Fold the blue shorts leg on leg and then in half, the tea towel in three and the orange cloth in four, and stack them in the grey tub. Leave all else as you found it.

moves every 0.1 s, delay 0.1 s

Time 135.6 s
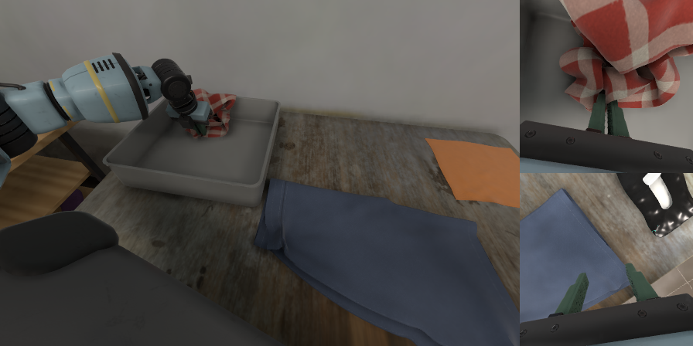C549 R602582257513598516579500439059e630540180 L451604386507594534598500480005e390546315 E526549

hold
hold
L500501500500500500490
hold
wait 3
L500492500
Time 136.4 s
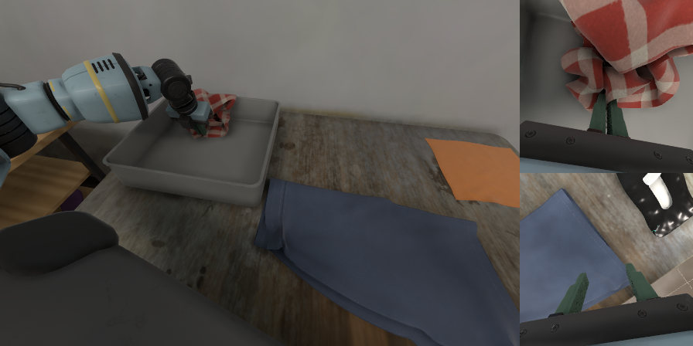C549 R602582257513598516579500439059e630540180 L451604386507594534598500480004e390546315 E526549

L500481500
L501468499501500500500e499487500
L501461498502500500500e498484499
L502458497502500500500
L503459497503500499500
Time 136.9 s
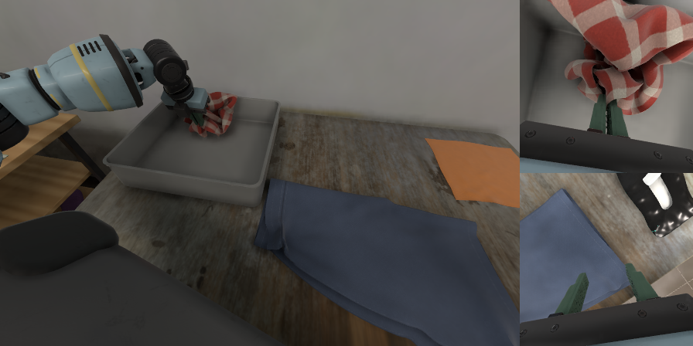C549 R602582257513598516579500439059e630540180 L451592385507593535598500480004e389542315 E526549

L503459497503500499500
L503457496503500499500
L503458495504500499500
L504459495505501499500e498487499
L506459495506502499500e500486498
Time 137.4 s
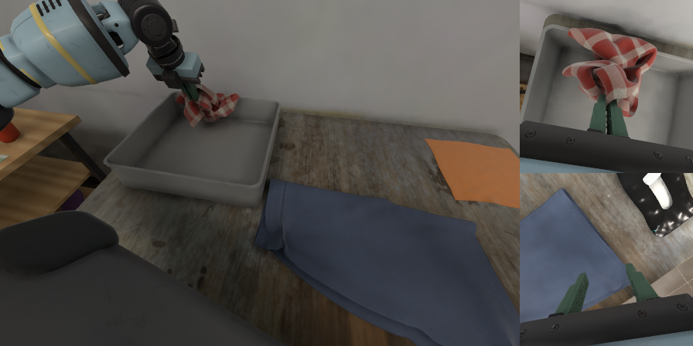C549 R602582257513598516579500439059e630540180 L453570383509591541598500480004e389536314 E526549

L508459494506502499500e501488499
L509460493507503499500e501489499
L510460493508504498500e500488498
L511460492508504498500
L512461490508504498500
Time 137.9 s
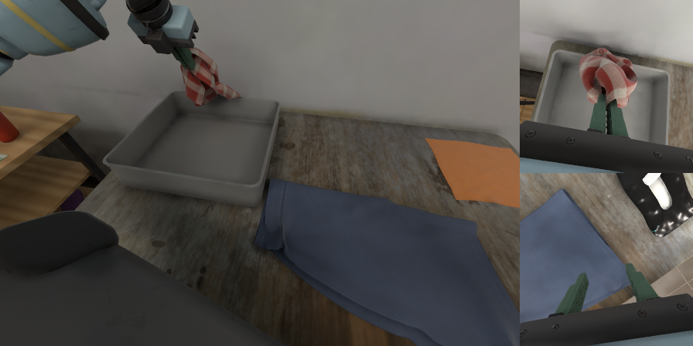C549 R602582257513598516579500439059e630540180 L457548380513585551597500475004e389529313 E526549

L513461490508504498500
L514462490507505498500
L515462490507505498500
L517463490507505498500e507485500
L520463490506505497500
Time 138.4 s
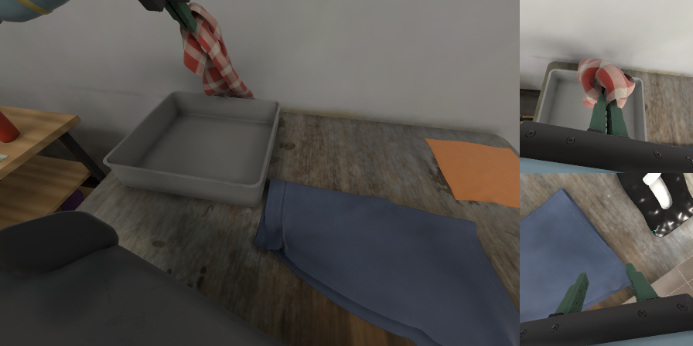C549 R602582257513598516579500439059e630540180 L463529375520577560595500468004e391524313 E526549

L522465489506505497500
L524468488506506498500
L526469488505506498500
L528470487504506498500
L530471487504506498500e519483502
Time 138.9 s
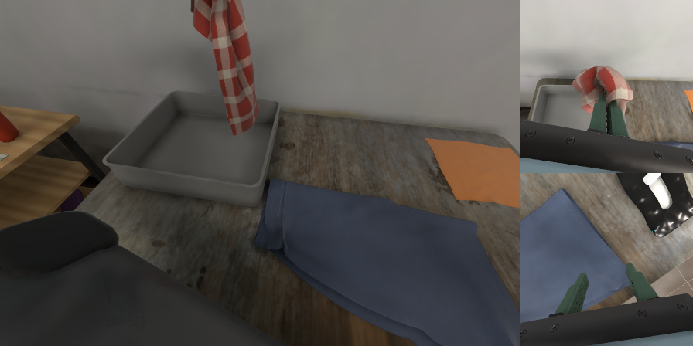C549 R602582257513598516579500439059e630540180 L475510369529569566591500459004e399515315 E526549

L531473487505506498500e519483501
L529475487504506498500e519485501
L524481489503505498500
L517487492502504498500
L509494497e508501503
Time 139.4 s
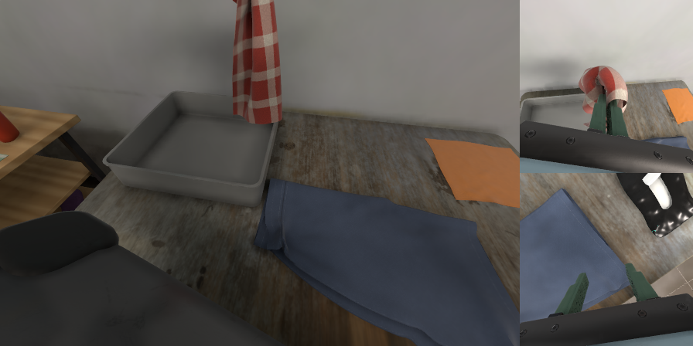C549 R602582257513598516579500439059e630540180 L491494361539562567586500449004e409507316 E526549

hold
hold
hold
hold
hold
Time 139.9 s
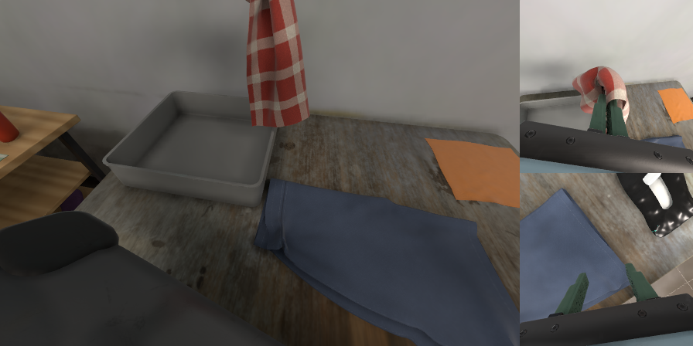C549 R602582257513598516579500439059e630540180 L493493360541562567585500448004e411507316 E526549

hold
hold
hold
hold
hold
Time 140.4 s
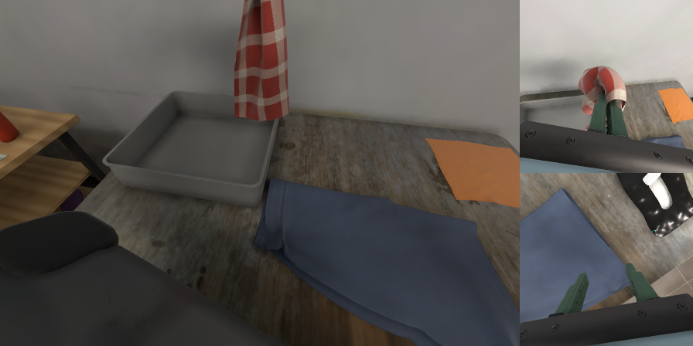C549 R602582257513598516579500439059e630540180 L493493360541562567585500448004e411507316 E526549

hold
hold
hold
hold
hold
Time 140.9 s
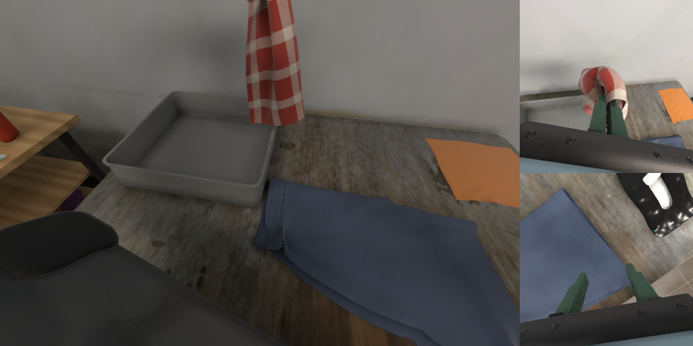C549 R602582257513598516579500439059e630540180 L493493360541562567585500448004e411507316 E526549

hold
hold
hold
hold
hold
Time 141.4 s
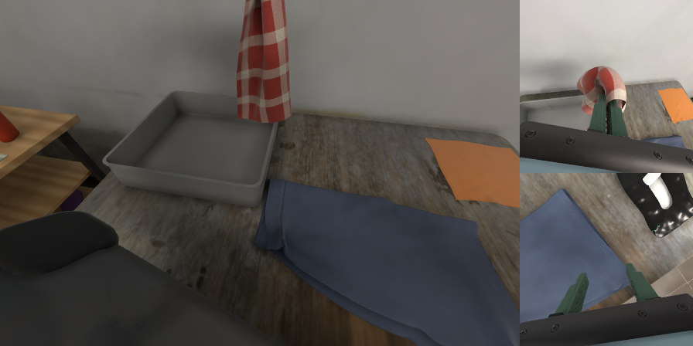C549 R602582257513598516579500439059e630540180 L493493360541562567585500448004e411507316 E526549

hold
hold
hold
hold
hold
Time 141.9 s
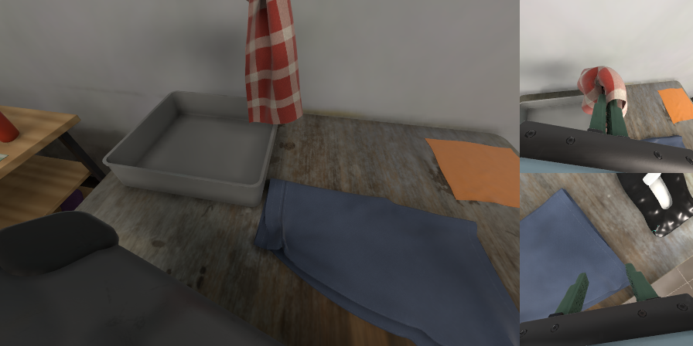C549 R602582257513598516579500439059e630540180 L493493360541562567585500448004e411507316 E526549

hold
hold
hold
hold
hold
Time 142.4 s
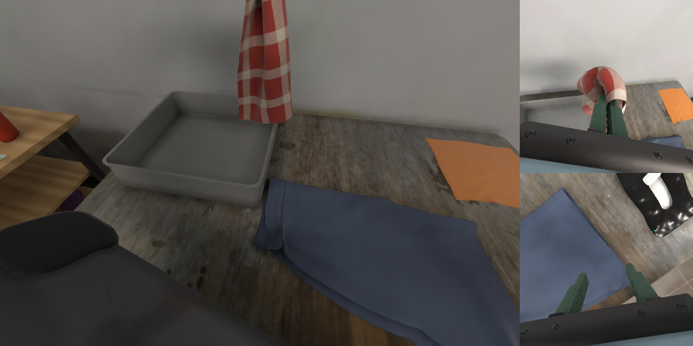C549 R602582257513598516579500439059e630540180 L493493360541562567585500448004e411507316 E526549

hold
hold
hold
hold
hold
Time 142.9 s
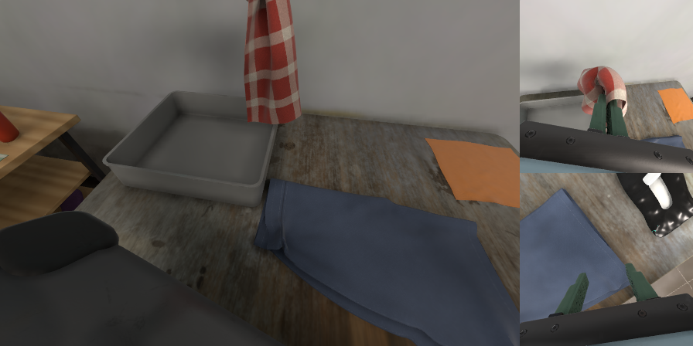C549 R602582257513598516579500439059e630540180 L493493360541562567585500448004e411507316 E526549

hold
hold
hold
L508500502500501500500
L517501505500503500500
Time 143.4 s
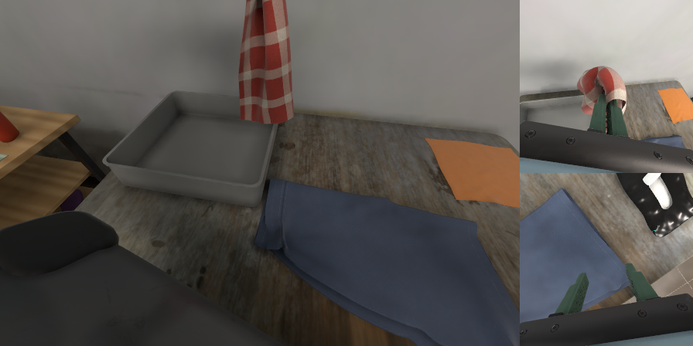C549 R602582257513598516579500439059e630540180 L493493360541562567585500448004e411507316 E526549

L528502508500504500500
L533503510501505500500
L536504510501505500500
L536505509500505500500
L536507507500506500500
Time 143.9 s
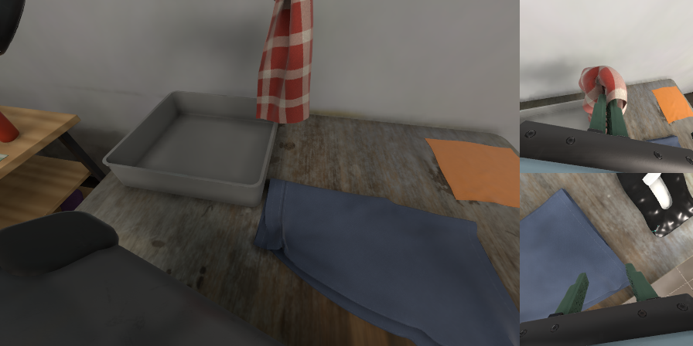C549 R602582257513598516579500439059e630540180 L508494364546562564581500442004e422507319 E526549

L535509506501506500500e522501502
L533513504500505500500
L532516502500504500500
L528522500500504500500
L524526499499504501500
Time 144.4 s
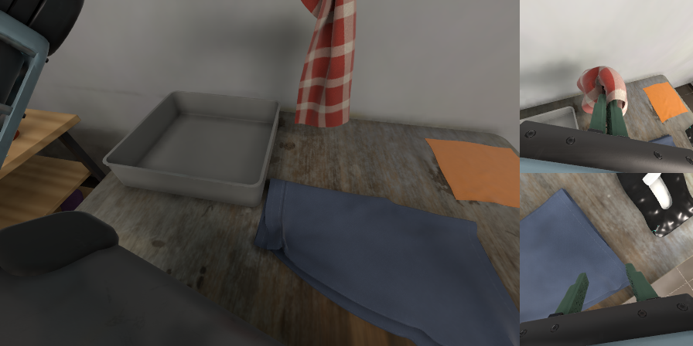C549 R602582257513598516579500439059e630540180 L526500367551562559576500435004e435508320 E526549

L521529499498503501500
L521529499499503501500
L522529497500503500500e509509503
L523529496500503500500e510511503
L523527495500503500500e513513503
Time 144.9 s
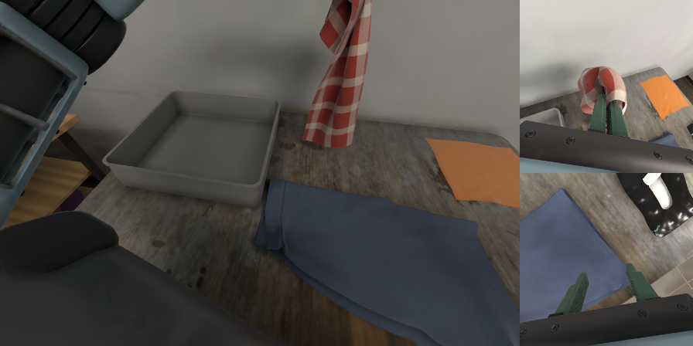C549 R602582257513598516579500439059e630540180 L539515366553564555572500430004e442514322 E526549

L523528495500503500500e512512502
L523528495500503500500
L524527494500504500500
L523527494500503500500
L523528494500503500500
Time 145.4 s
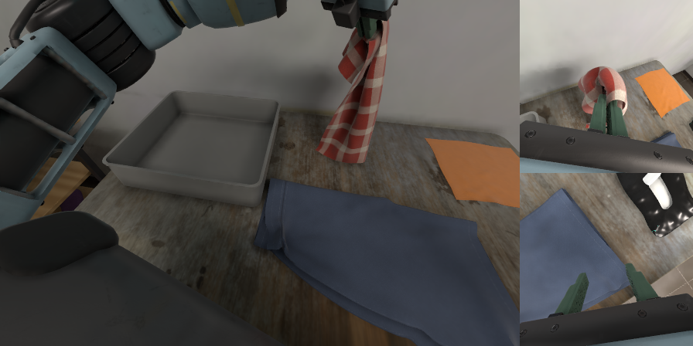C549 R602582257513598516579500439059e630540180 L551530363556564552568500426004e449521323 E526549

L523527494500503500500
L523527494500503500500
L523528494500503500500
L523528494500503500500e515512497
L523528494500503499500e517512497
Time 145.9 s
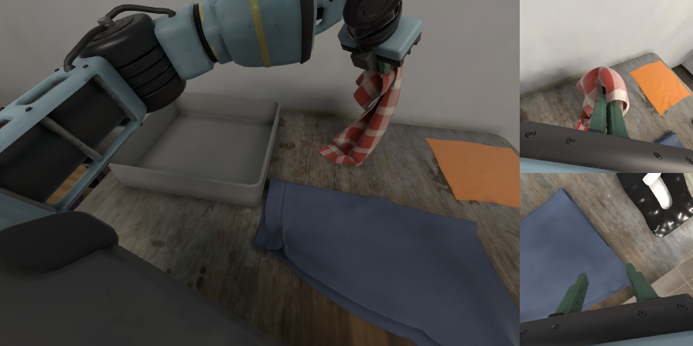C549 R602582257513598516579500439059e630540180 L564545360558565549564500423004e458529322 E526549

L522528494500502499500e515512496
L522530494500502500500
L522528494500503500500
L521530494501503499500
L521529494501503499500
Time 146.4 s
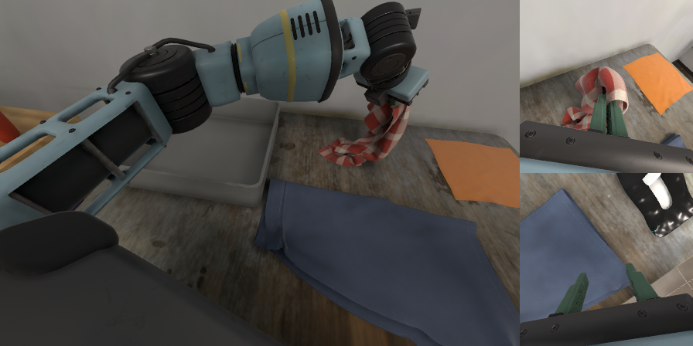C549 R602582257513598516579500439059e630540180 L576561357561565546560500420004e467536320 E526549

L521529494
L521528494501502499500
L521529493501503499500
L521529493
L521529493501502499500
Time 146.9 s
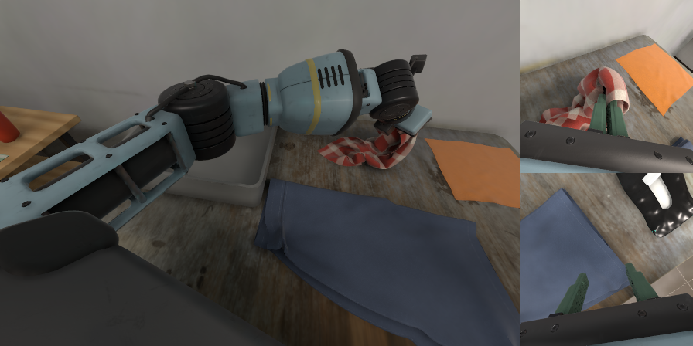C549 R602582257513598516579500439059e630540180 L588577354564563544557500418004e477546315 E526549

L519528493501502499500e518512487
L515522495501502499500
L510514497
L505507499
hold
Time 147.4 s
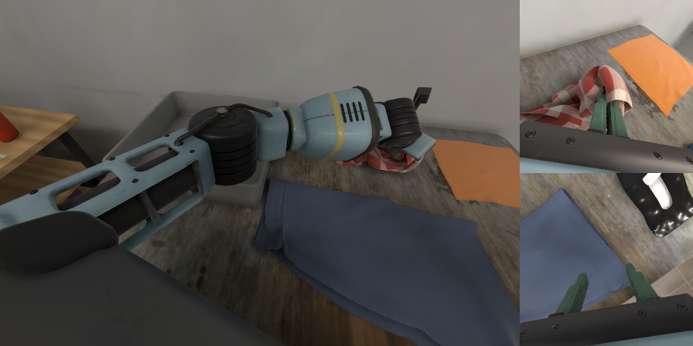C549 R602582257513598516579500439059e630540180 L596589351566562543554501416004e485552308 E526549

hold
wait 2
L500500499500500500514
L499499499500500500528
L498498499
L497496498500500500529
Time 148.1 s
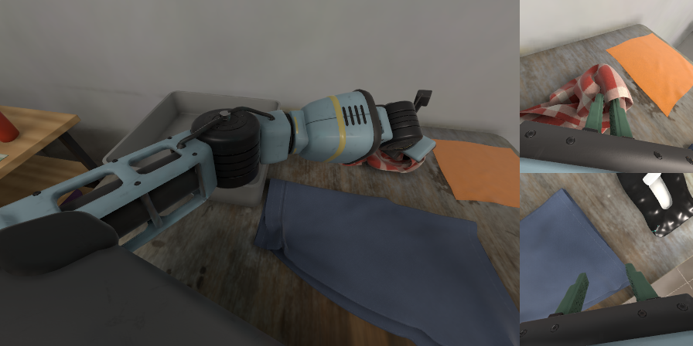C549 R602582257513598516579500439059e630540180 L597590350566562543554500416019e486552308 E526549

L495495496
L493493495500500500510
L489489493499499501500
L486486490498498502503
L484485489497496504500
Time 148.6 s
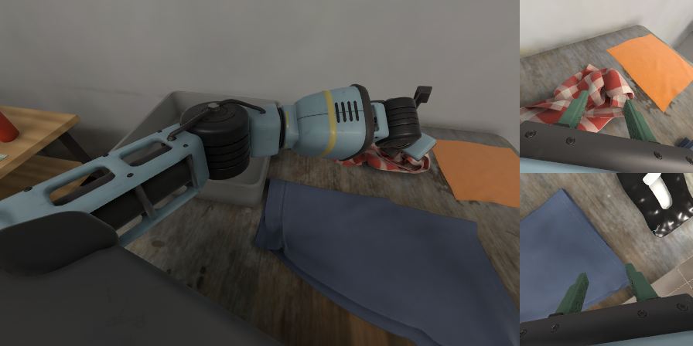C549 R602582257513598516579500439059e630540180 L593587348565562543555500416056e481550312 E526549

L484485489496495505500
L484485489496495505500
L485486490497496505500e495484504
L491492494498497504500
L497497498
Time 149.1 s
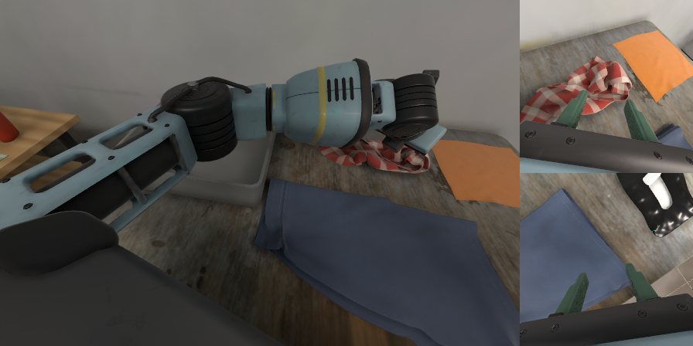C549 R602582257513598516579500439059e630540180 L585579343558569544561500421059e476544315 E526549

L500501499499500500500
hold
L500501500
R500501500
Re500496499 Le500497499
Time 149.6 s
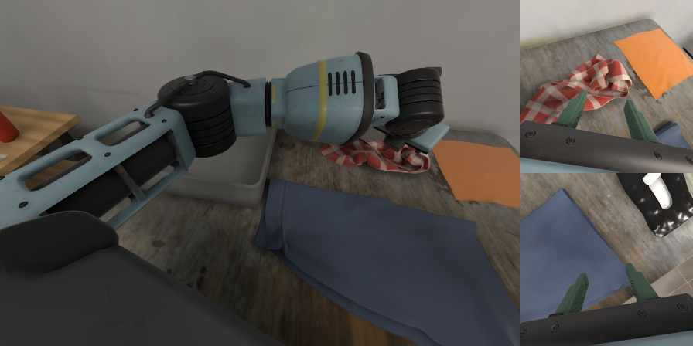C549 R602582257513598516579500439059e630540180 L584578342555571544562500422059e476543315 E526549

Re499492498 L500501500e500494498
Re499489498 Le501493496
Re499488498 L500502500e501493496
Re499487498 Le501492496
Re499487498 Le501492496
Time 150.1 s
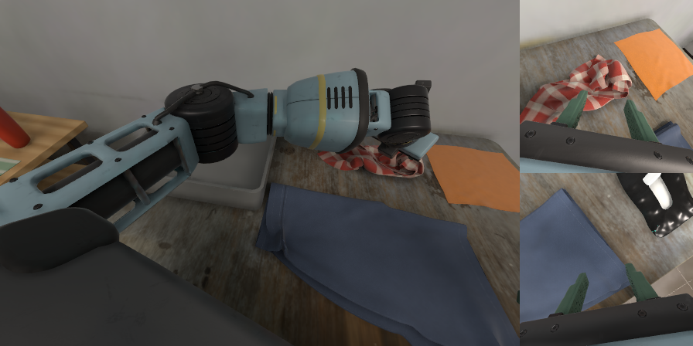C549 R603589258513598516579500439059e630543181 L585585344555571544562500422059e477547316 E526549

Re499487498 Le501491496
Re499487499 L500500500e501491496
R500500500e499489499 Le501492496
R500499500e499491500 L500499500
Re500495498
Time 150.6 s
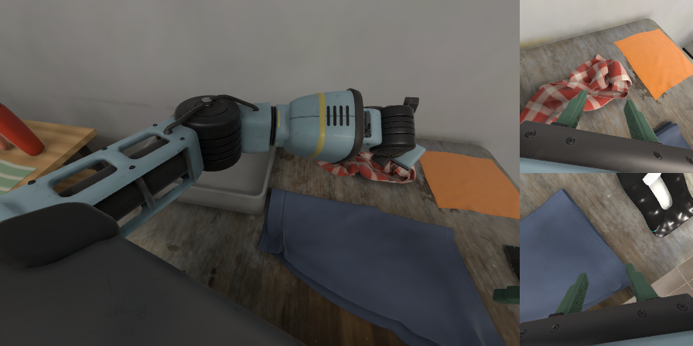C549 R604598260513598516579500439059e631545182 L586594345556571544562500422059e479551316 E526549

hold
hold
hold
R493499501500498500500 L496499496498497502500
R484499502499495500500 L492500492497494504500
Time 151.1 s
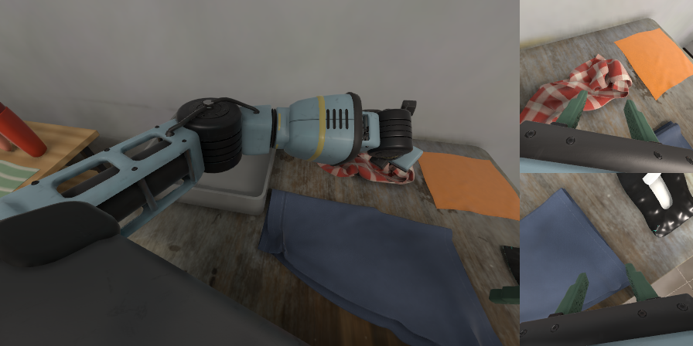C549 R604600261513598516580500439059e631546182 L586596346555571544562500422059e479552316 E526549

R476500502498492501500 L489500487495492506500
R471501503498490501500 L487501485493490507500
R469501503499490501500 L486502484492489508500
R468502503499491501500 L486502485492489508500
R468503502499491500500e499499525 L486502486492488507500
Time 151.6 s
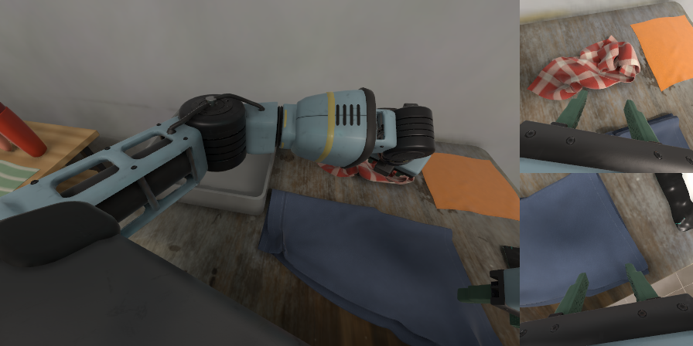C549 R591600262509598516587500451059e631547191 L580596339540581544574500432059e481550315 E526549

R468503502500491500500e497501526 L486502486492488506500
R468501503500492500500e497502527 L486502486491489506500
R468502502500493501500 L487502487491489506500
R468504502500494501500 L487505488491488506500
R467507502500494500500 L488507489491488505500e503498497
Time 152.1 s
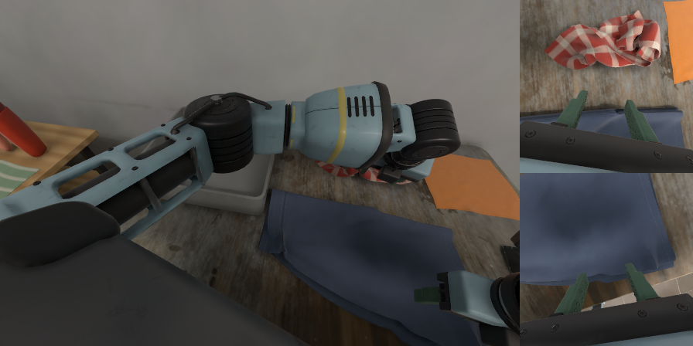C549 R572601264506598517594500467059e630548205 L572597331520591536587500452059e483549313 E526549

R468511502501494500500 L488512489490489504500e504502498
R469516501501495500500 L489517491491489504500
R471520500501496500500 L490522491491489504500
R474521501502497500500 L491523492492490503500
R480518501502498500500 L493519494494493502500
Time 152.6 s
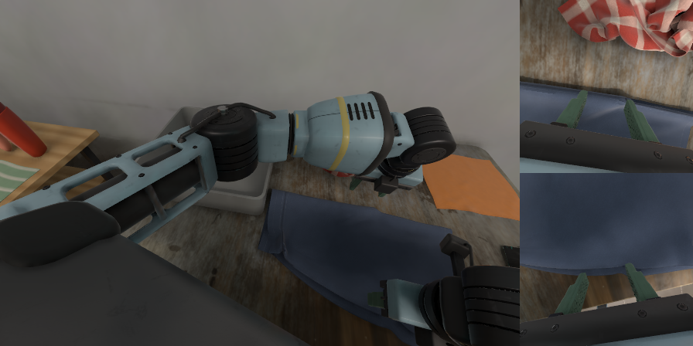C549 R557608264505598518597500475059e624554222 L566605326507597523595501469059e485552311 E526549

R486513500501498500500 L496513496495495501500
R493506500 L498506498
R497502500
hold
hold
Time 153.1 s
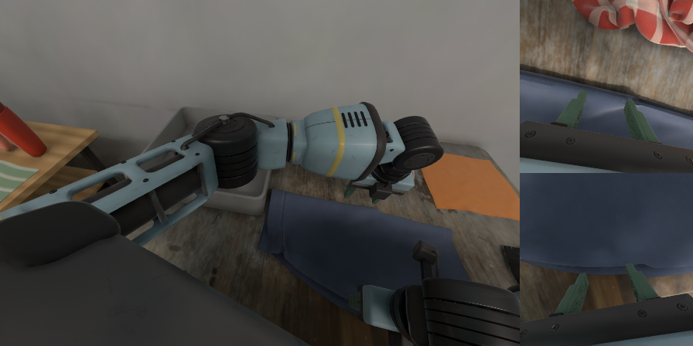C549 R550614265505598520597500477059e620559228 L564611324503599517597501477059e485556311 E526549

R501501500501503500500 L500503501
R501503500501507500500 L500506501
R500505499501509500500 L500509500
R500507499501510499500 L500512500
R500508500501507499500 L500513500
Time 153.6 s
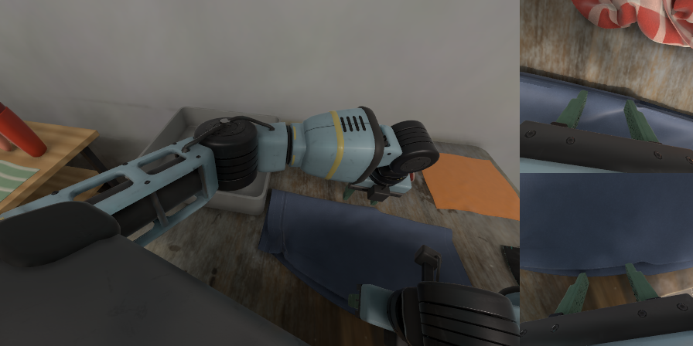C549 R550615264507598521595500468059e620560228 L564614325503599517597501477059e485557310 E526549

R500509500500504500500 L500513500
R500510500500502500500 L500512500
R500511500 L500513500
R500511501 L500512500
R500511500 L500512500
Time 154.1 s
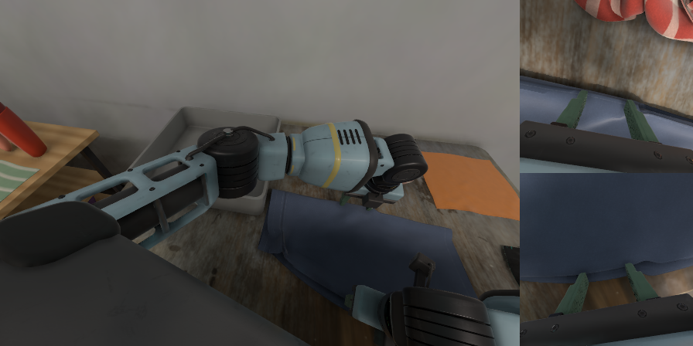C549 R550621265509597521592500462059e619564228 L564621325503599517597501477059e485561309 E526549

R500509500 L500510500
R500507500 L500509501
L499509502
hold
hold
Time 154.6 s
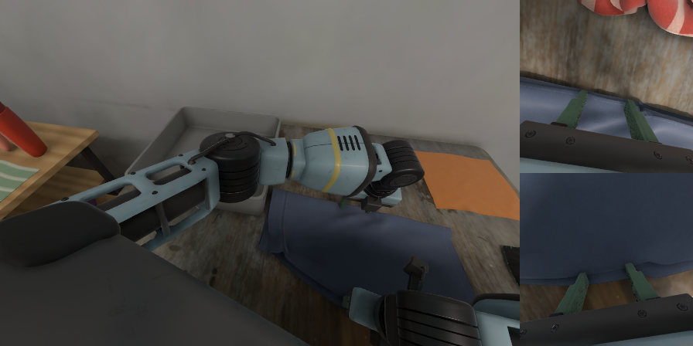C549 R550624265509597521593500462059e618566228 L565623324504598517597500477059e486563308 E526549

hold
R500502501500500500490 L498504502500499500490
R500502501500500500490 L498504502500499500490
R501502501499500500490 L499504502500500500490
R501502500499500500492
hold
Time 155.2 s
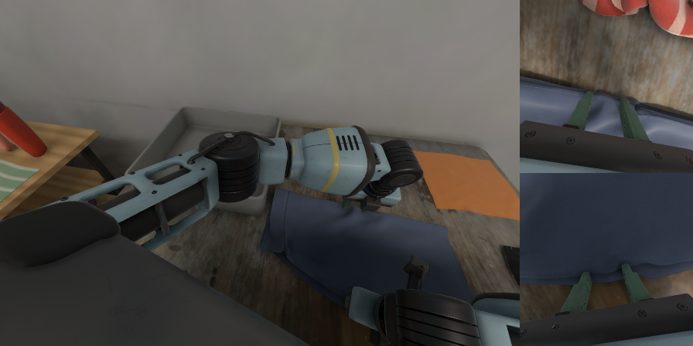C549 R550624265509597521593500462049e618566228 L564623324504598517597500477042e485563309 E526549

R500502500500500500497 L499504501
hold
hold
R501502500500500500490 L499504501500499501490
R501502500500500500490 L499504501500499501490
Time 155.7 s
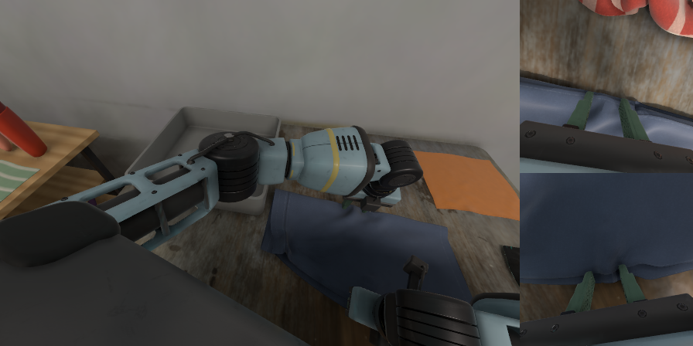C549 R550624265509597521592500462032e618566228 L564624324504598517597500477042e485563309 E526549

R500503500499500500493 L499504501500500500490
L499504502500500500490
hold
hold
R500503500500500501490 L499504502500500501490
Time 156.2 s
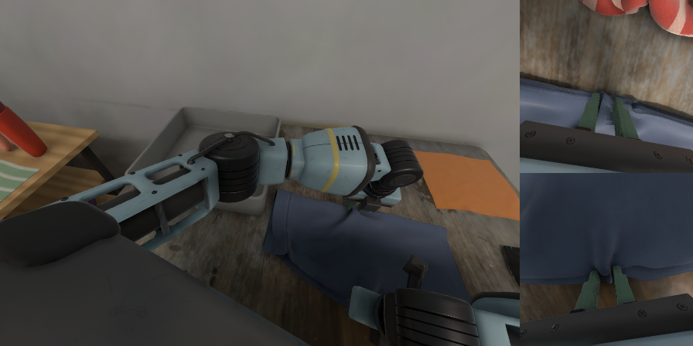C549 R551624265509597521592499462023e618566228 L564623324504599517597500477023e485563309 E526549

R500503501500500501490 L499504502500500501490
R501503500499500500493 L500504501501500500493
R501503500499500500493 L500504501501500500493
R500503500500500500495 L499504502500500500495
hold
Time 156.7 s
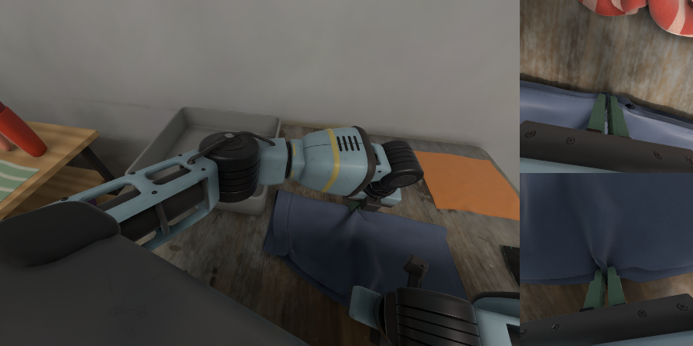C549 R551624265509597521592500462006e618566228 L564623324504598517597500477005e486563309 E526549

hold
L500505501
hold
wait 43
R500498501498499501500e501494502 L500501502500499500500
R501493502497499502500 L501496502
